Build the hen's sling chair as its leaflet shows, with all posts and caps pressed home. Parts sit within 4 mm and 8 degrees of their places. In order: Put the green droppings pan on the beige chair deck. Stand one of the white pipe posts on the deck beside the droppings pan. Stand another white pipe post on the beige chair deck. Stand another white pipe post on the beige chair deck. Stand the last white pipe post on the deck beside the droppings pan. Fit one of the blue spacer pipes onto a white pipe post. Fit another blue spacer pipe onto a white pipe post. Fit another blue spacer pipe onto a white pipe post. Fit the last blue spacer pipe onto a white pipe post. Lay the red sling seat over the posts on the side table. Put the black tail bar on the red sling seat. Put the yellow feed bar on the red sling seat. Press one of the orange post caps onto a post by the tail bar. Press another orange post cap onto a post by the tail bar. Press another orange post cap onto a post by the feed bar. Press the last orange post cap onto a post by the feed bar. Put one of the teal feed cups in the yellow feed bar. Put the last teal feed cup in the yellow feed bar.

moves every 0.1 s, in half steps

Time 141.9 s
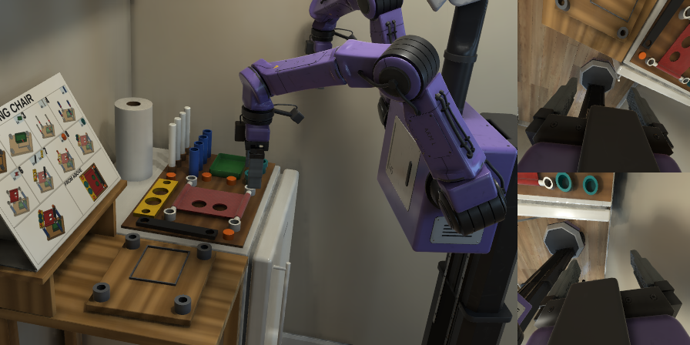C526 R555646706500600500494500600094e577566628 L507656560501600499494501600094e568574507

hold
R500494500 L500494500
R500480500e500482500 L500480500e500482500
R500462500e500464500 L500462500e500464500
R500446500e500448500 L500446500e500448500
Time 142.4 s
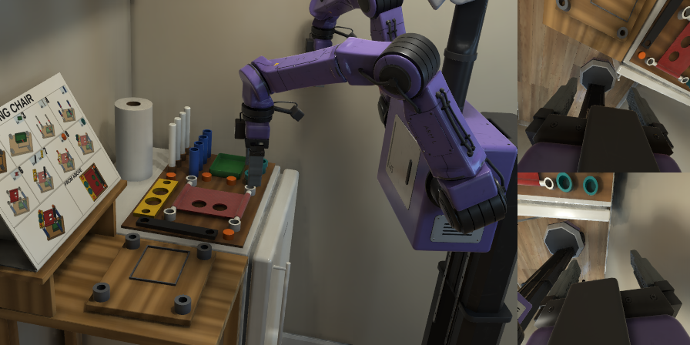C526 R555643706500600500494500600094e577564628 L507654560501600499494501600094e568573507

R502442498e500442500 L502442500e500442500
R502448498e498444502 L502448500e498444500
R500466498e498460502 L500464500e498460500
R500482500
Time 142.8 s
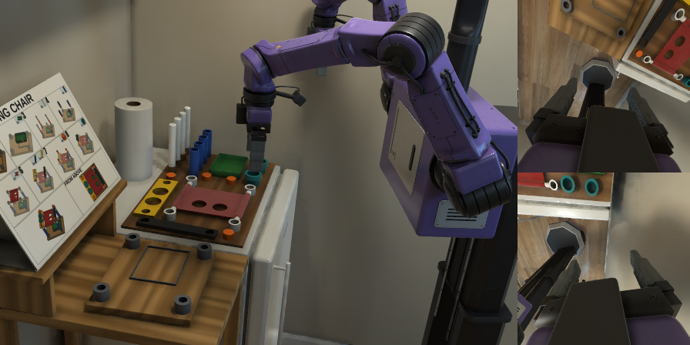C526 R555635706500600500494500600094e577556628 L508645560501600499494501600094e568564507

hold
hold
hold
hold
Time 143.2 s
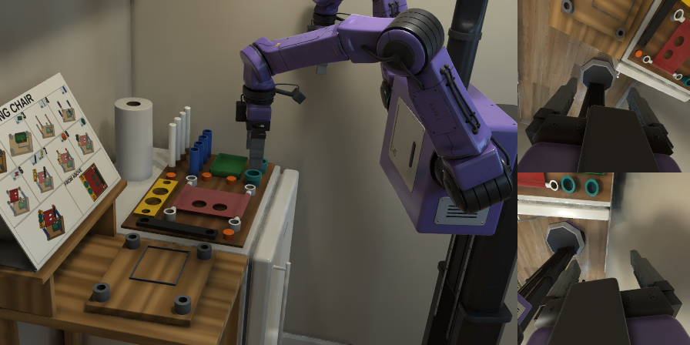C526 R555635706500600500494500600094e577555628 L507645560501600499494501600094e568563507

L502500498
B501500506
B503500517
B507500533
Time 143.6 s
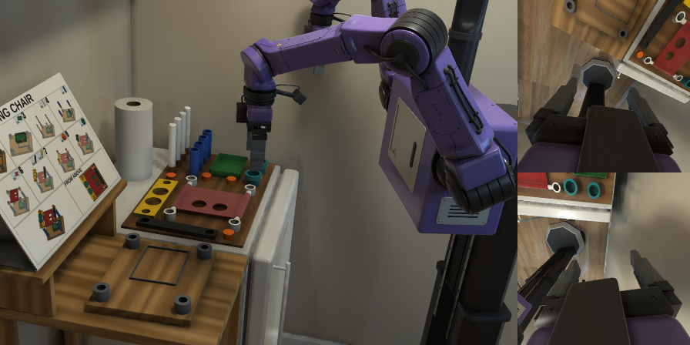C526 R551634704500600500492500600094e576555627 L507645557501600499491501600094e569563506

R494500495 L496500496 B510500548
B512501561
B513501571
R496498496 L500500496 B515501577
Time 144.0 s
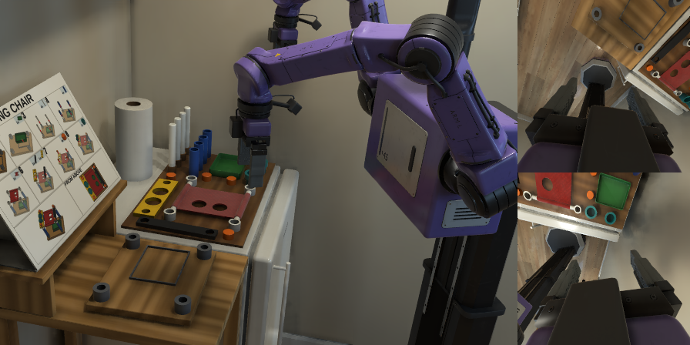C526 R523635689500600500475500597094e562555619 L505645536501600500475501597094e574563498

B516501579
B516501579
L500500498 B515501576
B513501569
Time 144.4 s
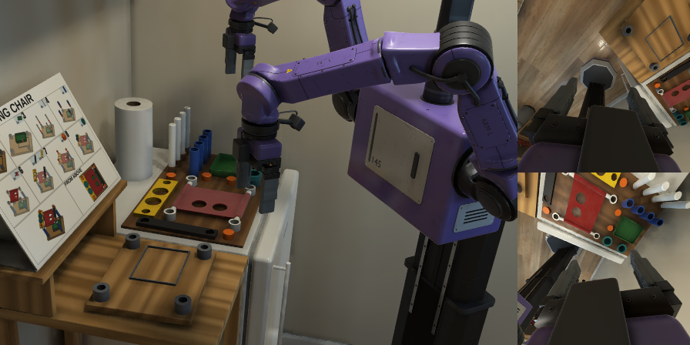C526 R492635663501600500454500589094e546555603 L508645510501600500454501589094e584563488

B511501558
B509501545
R506500505 L504498504 B507500531
L501498506 B503500515
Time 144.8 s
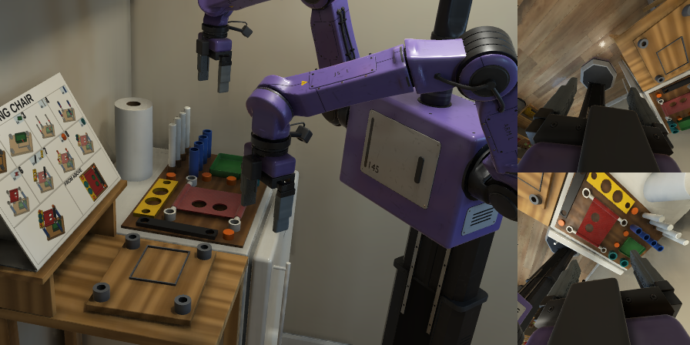C526 R479634646501600500444500583094e538555592 L512645496501600500444500583094e591563483

R503500506 L499498506
R503500506 L499498506
hold
hold
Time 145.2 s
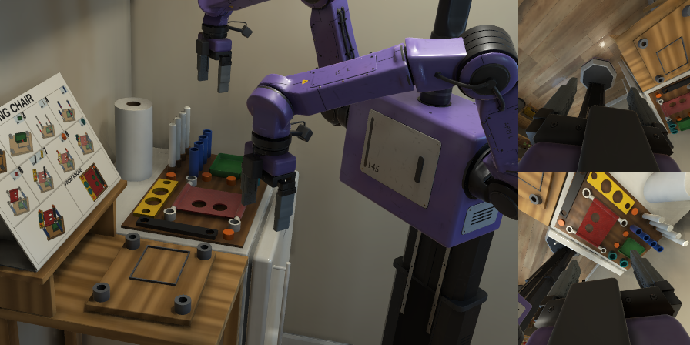C526 R479634648500600500444500583094e538555591 L512644497501600500444501583094e591563483

hold
hold
hold
hold
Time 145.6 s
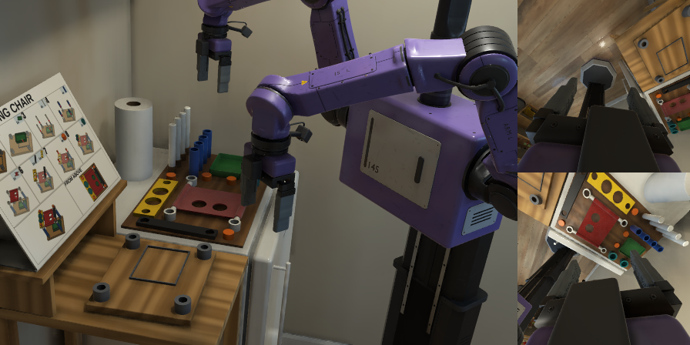C526 R479634647500600500444500583094e538555592 L512645497501600500444501583094e591563483

R502502504500502500460 L502500500500502502500
R501506506500502500460e487506493 L500500498498504504500
R503516510500506500460e479510490 L501502494495510506500
R504524516500510500463e469514489 L501502492493516509500
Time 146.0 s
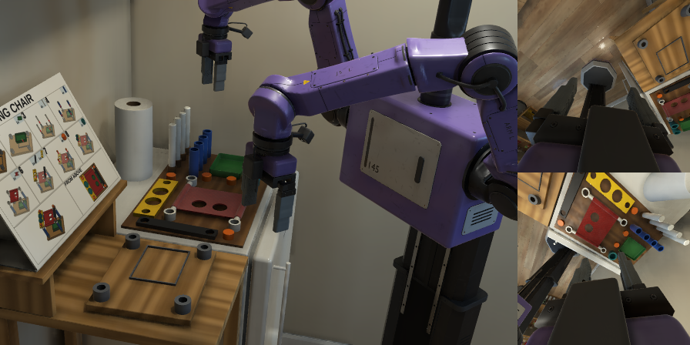C526 R479636648500600500446500584037e536555591 L512645497499600499447501585094e592563483

R506536523500514500500e461516490 L501504488493522513500
R507542531500518500500e452520493 L501504488490528517500
R509552537500522500500e449522503 L501506486490534521500
R510560543500526500500e450522515 L500508484490538525500
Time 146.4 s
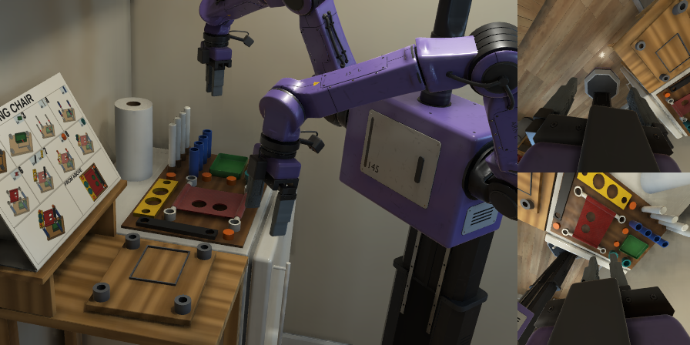C526 R480642653501600500454501589024e530558590 L512646495490599495460501592094e595561481

R511570549500530500500 L498510482491540527500
R515576554500534500500 L498510484491540529500
R515580558502536500500 L500510484493540529500
R514582560502536500500 L501508486493540529500
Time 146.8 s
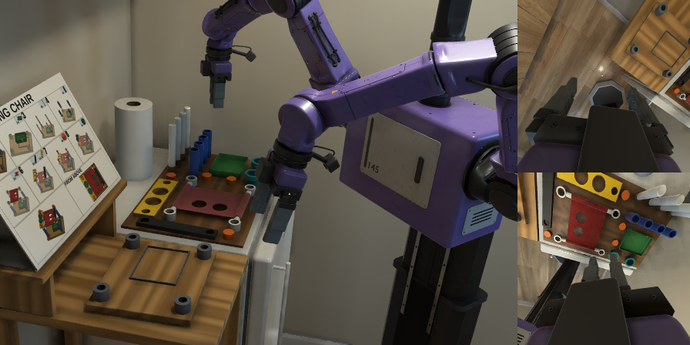C526 R482654661501600499470501596024e522561596 L512647492473596494480500598094e601560477

R514584560502536500500 L503508486495542530500
R512584559502536500500e448536557 L503508486497542530500
R512584559500536500500e450540560 L503508488499542530500
R512584559502536500500 L501508490501540530500
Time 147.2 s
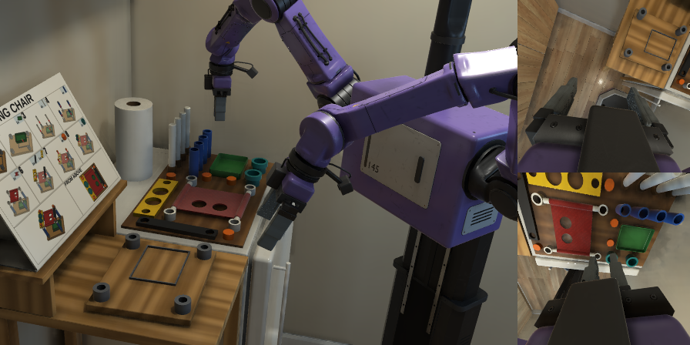C526 R484667671501600499489501599024e514566605 L512648491458591501503501600094e607560470

R513588557502536502500 L501508492503540530500
R511592553502534502500 L503506494505540531500
R507594549500530502500 L503506492507542529500
R506596543500526500500 L503506490507542529500
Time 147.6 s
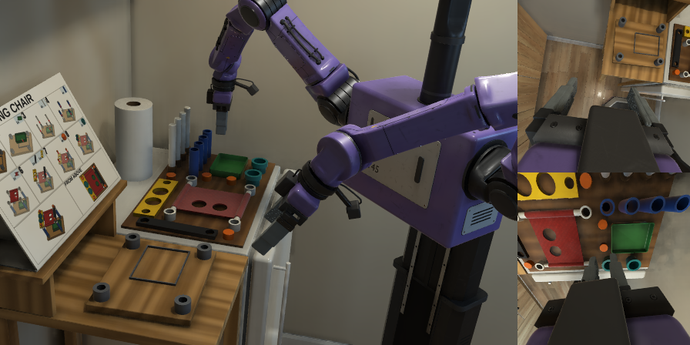C526 R486681679501600499507501600024e508574615 L513649490445583514524500597094e613564460

R507598537500522500500 L503506490509542529500
R505600531502520500500 L503506490511540527500
R508596521502516500500 L503506492513540527500
R509588513 L505506492514540525500
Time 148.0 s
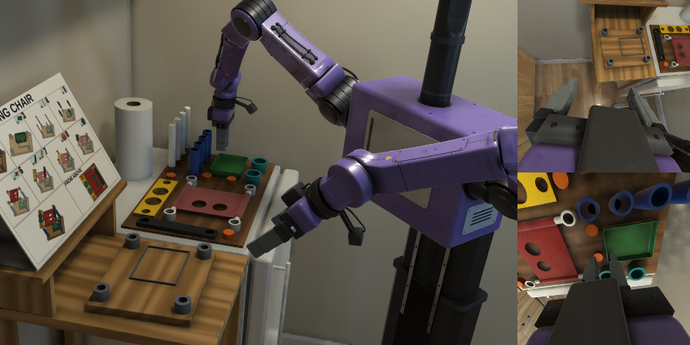C526 R487697684501600499518501598024e504582625 L513650489439573531545500589094e619577444

R507578507502506502500 L507506491514538525500
R506568503 L507504491514536523500
R502556502500502502500 L507502491512530519500
R500546502 L505502492513524515500
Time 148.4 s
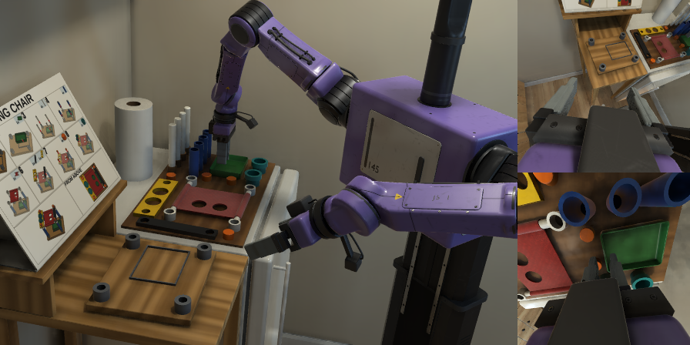C526 R488707684500600499519501598024e503588631 L514651487438563547561500579094e624596432

R500534502 L503504494509518511500
R500524500 L502504496507512509500
hold
L502502498502504502500
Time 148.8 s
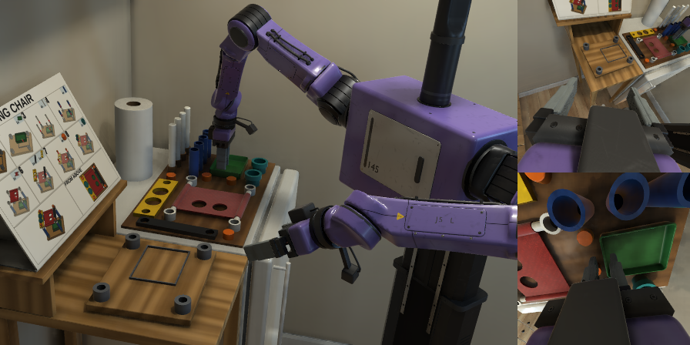C526 R488711685500600499520501598024e502591633 L515651487439558554566501575094e626604430

L500500498
R500500500
hold
hold
R500506500
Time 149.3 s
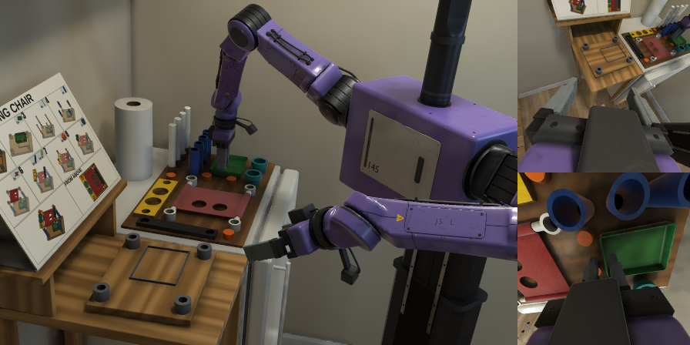C526 R488711685500600499520501598024e502591633 L515651487439558554567500574094e626605429

R500514500
R498528500
R498540498
R496540498
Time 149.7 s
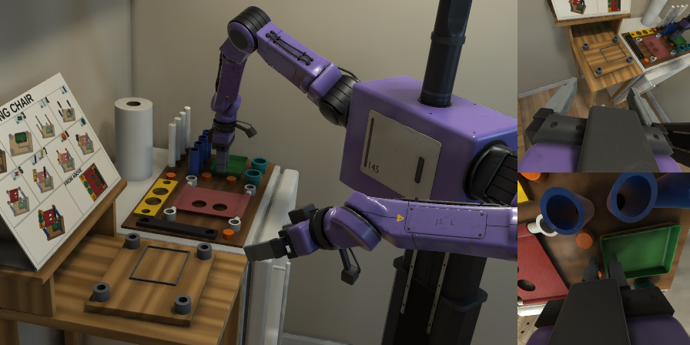C526 R488714684500600499520501598024e502593635 L515651487439558554567500574094e626605429

R498534498
R498520500502500498500
hold
hold
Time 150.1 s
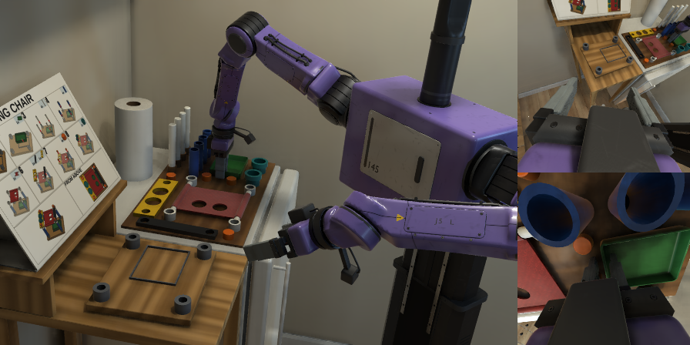C526 R487719684501600500520500598024e501596636 L515651487439558554567500574094e626605429

hold
hold
R500500500500500502476
hold
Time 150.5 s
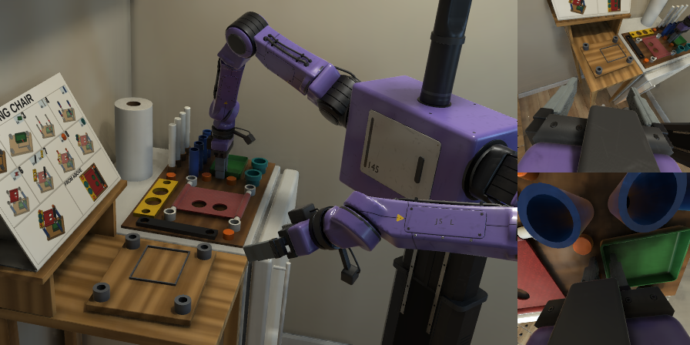C526 R487719684501600500520500598012e501596636 L515651487439558554567500574094e626605429

hold
hold
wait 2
R500492500
R500482500
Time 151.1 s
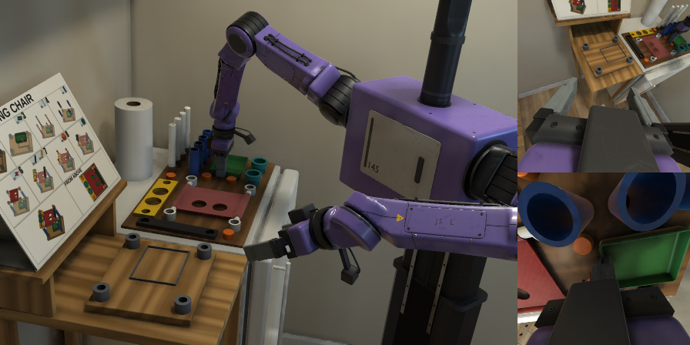C526 R487719684500600500520500598002e501596636 L515651487439558554567500574094e626605429

R500462500
R498444496
R495420489
R492410475500500498500e504442440
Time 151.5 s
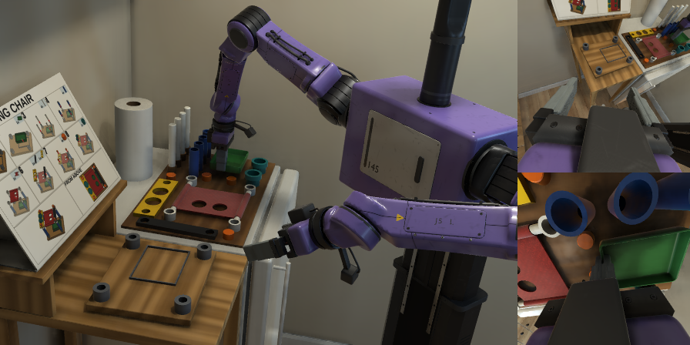C526 R487712684500600500520500598002e502591633 L515651487439558554567500574094e626605429

R484420440e501442424
R477446405e498448411
R470470375e497456407
R467488360e497466405
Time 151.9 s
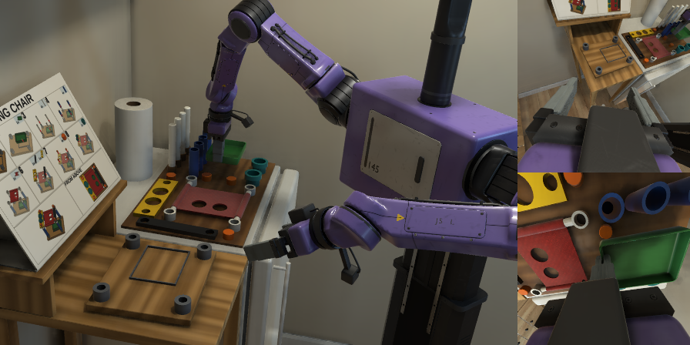C526 R484701673500600500520500598002e502582621 L515651487439558554567500574094e626605429

R464496356498498500500e499474405
R464504356
R464504356
R468504354500498500500
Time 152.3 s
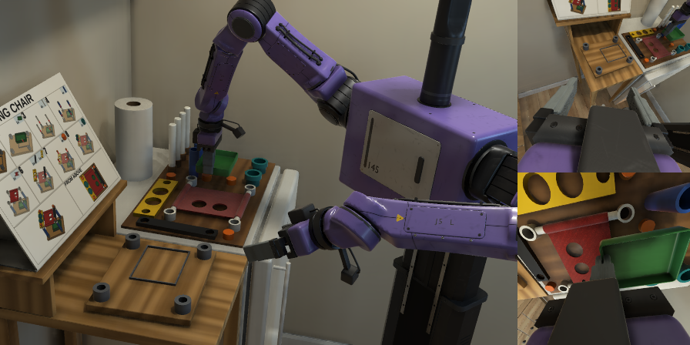C526 R478701650500600500519500598002e502579606 L515651487439558554567500575094e626605429

R468502354
R468502354
R468502352500498500500
R468500350498498500500e520504399
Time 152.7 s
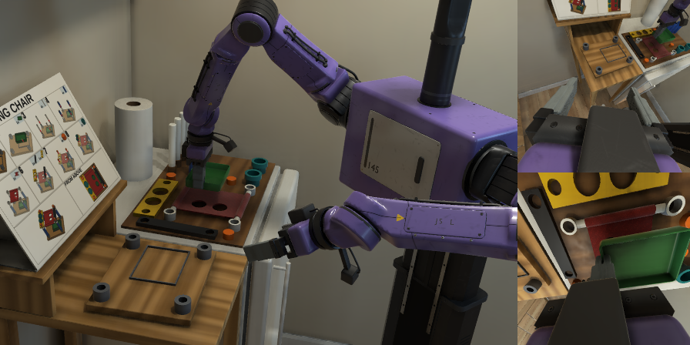C526 R473702628500600500518500598002e504577591 L515651487439558554567500574094e626605429

R468500352
R466502354498498500500
R462504356
R460504355500498500500
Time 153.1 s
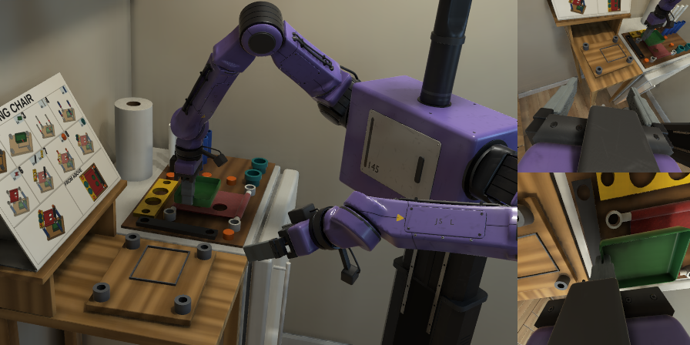C526 R468702605500600500518500598002e508579576 L515651487439558554567500574094e626605429

R462502354
R466498352500498500500e536528417
R468494352e537528423
R468494354498498500500e530526439
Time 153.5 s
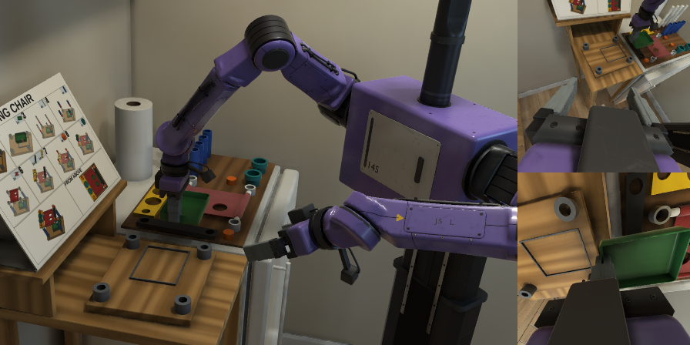C526 R462702583501600500517500599002e513583563 L515651487439558554567500574094e626605429

R465496360e516524457
R463502364e502524474
R463504364500498500500e496526484
R465508366e492534483
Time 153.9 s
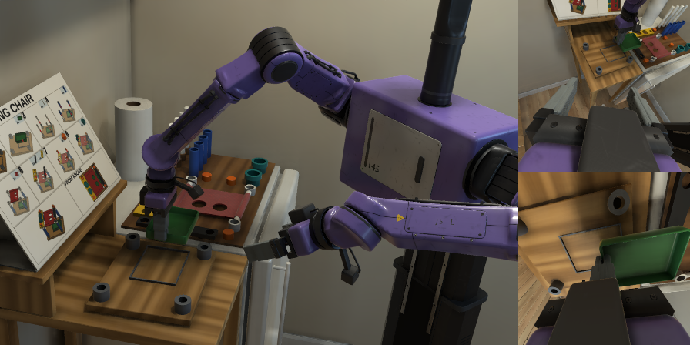C526 R457702561501600500516500599002e515587557 L515651487439558554567500574094e626605429

R471518381
R479534404e486546483
R490548435e479544492
R496556461
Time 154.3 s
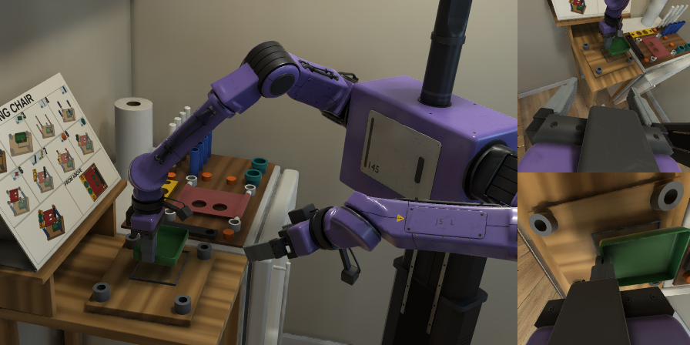C526 R453706545501600501515499599002e513594555 L515651486439558554567500575094e626605429

R500550482498500502500
R503538494
hold
R502508500
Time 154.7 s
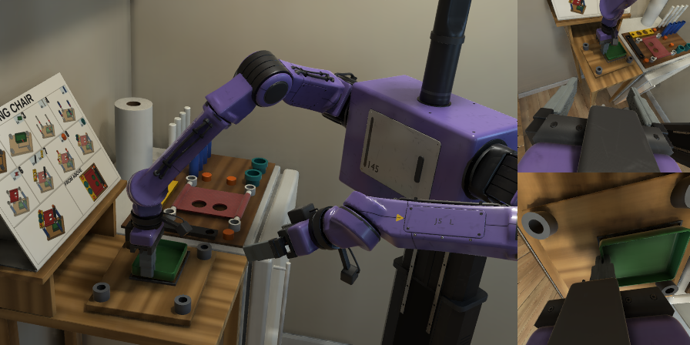C526 R453713542501600500515500599002e510598555 L515651487439558554567500574094e626605429

hold
hold
hold
R500504502
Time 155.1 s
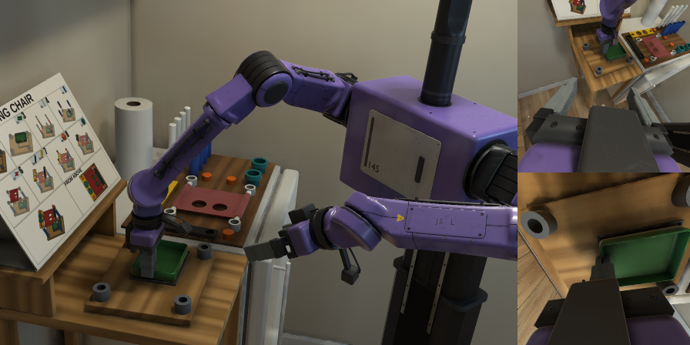C526 R453713542501600499515501599002e510598555 L515651487439558554567500574094e626605429

R500508504
R500510504
R500514504
R500518504502498502500
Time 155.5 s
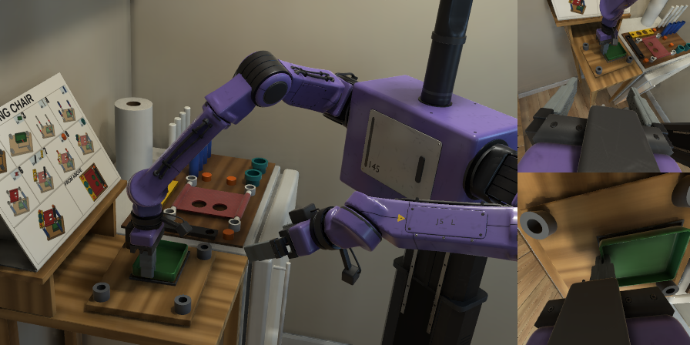C526 R453713542502600499516501599002e510599555 L515651486439558554567500574094e626605429

R497520506
hold
hold
hold
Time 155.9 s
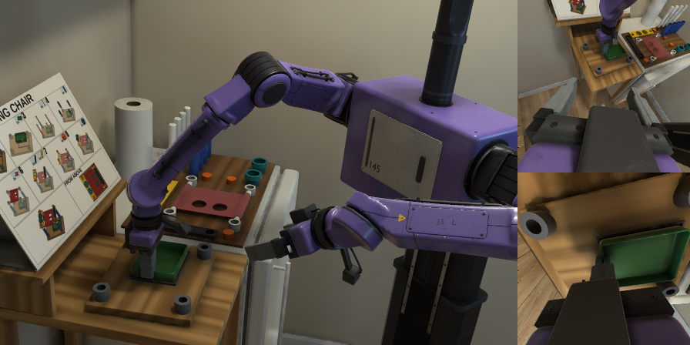C526 R453713542502600499515501599002e509599556 L515651486439558554567501574094e626605429

hold
R500518504502498502518
hold
hold
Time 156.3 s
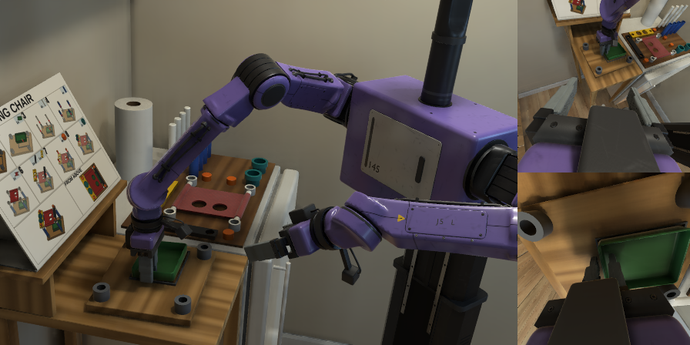C526 R453716543502600499515501599020e509600555 L515651487439558554567500574094e626605429

hold
R500496502502500502500
R502496500
hold
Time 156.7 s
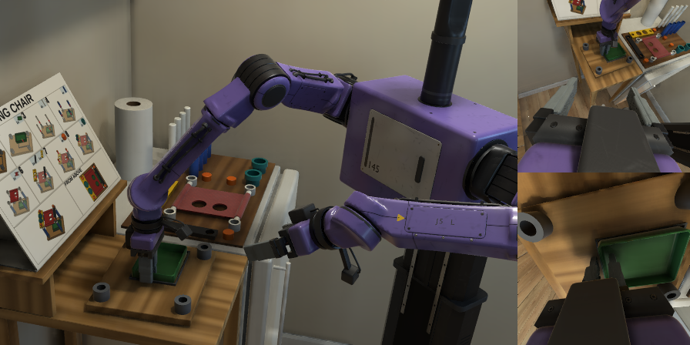C526 R453715543501600500515500599020e509600555 L515651487439558554567500574094e626605429

hold
hold
hold
hold
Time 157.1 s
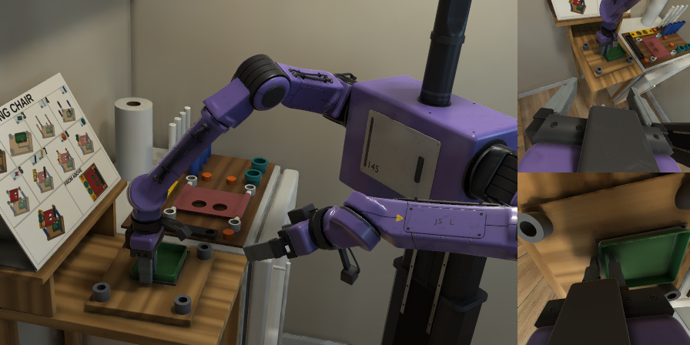C526 R453716543501600500515500599020e509600555 L515651487439558554567500574094e626605429

R500492500
R500484500
R500466500
R500448504500500500526
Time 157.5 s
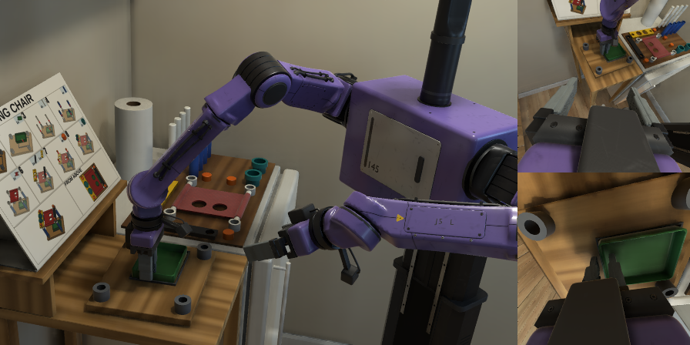C526 R453713543501600500515500599020e510599555 L515651487439558554567500574094e626605429

R498432520
R498424544500502502500
R499430578500504504500
R500440606502506504500
